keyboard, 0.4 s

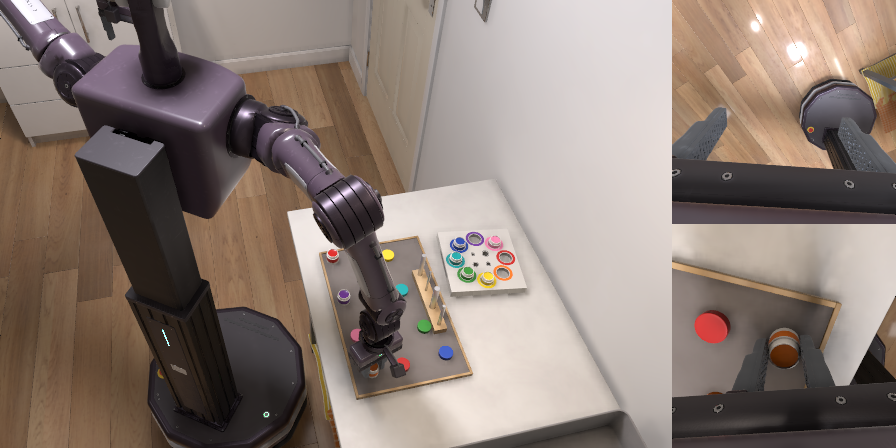R 105 1257 616, 0 100 0, -85 0 -52, 31. L -555 959 1446, 0 100 0, 92 0 -38, 110. Base. Camera 1302, 1 77 64, 100 -2 0

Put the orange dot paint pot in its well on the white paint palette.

R> d56 r38 w12 x9
